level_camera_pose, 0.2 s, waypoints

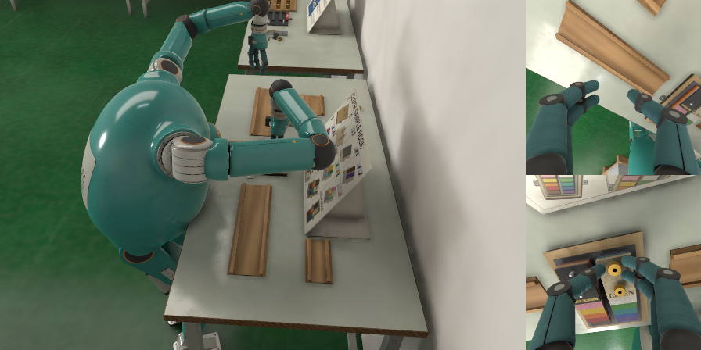R 61 900 1208, -1 100 0, -22 -1 -98, 22, tips 0 -20 145, 12 20 146, -12 19 146. L -8 770 1578, 0 100 0, 44 0 -90, 40, tips 0 29 145, 12 -28 146, -12 -28 146. Base. Camera 1813, 1 64 77, 100 -1 0
R515725552499600500478499402022t500500500i500500500m500500500 L498692644500600500544500410040t500500500i500500500m500500500 B500500500

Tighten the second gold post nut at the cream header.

R515725552499600500508500400022t500501500 L498693644500600500544500410040
